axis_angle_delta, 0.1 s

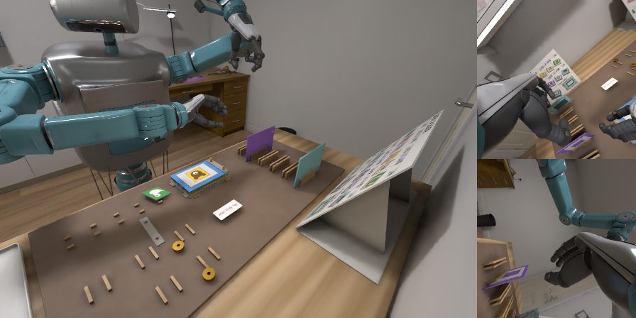R 509 142 991, 35 78 -52, -49 62 61, 24, tips 15 28 125, 21 66 125, 4 66 126. L 546 198 1132, 1 -2 -100, -100 -1 -1, 35, tips 16 -12 111, 16 -81 112, 6 -44 74. Base. Camera 987 -276 1230, -59 62 -52, 71 70 4

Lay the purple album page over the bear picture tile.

right position: 0.8 2.5 -1.1; rotation: 0.21 0.91 -0.36 32.1; gripper: 2.4; thumb: 0.0 0.0 0.0
left position: 0.0 0.0 0.0; rotation: -0.94 -0.26 0.23 0.1; gripper: 3.5; thumb: 0.0 -0.1 0.0; index: 0.0 0.0 0.0; middle: 0.0 0.0 0.0
base: 0.0 0.0 0.0
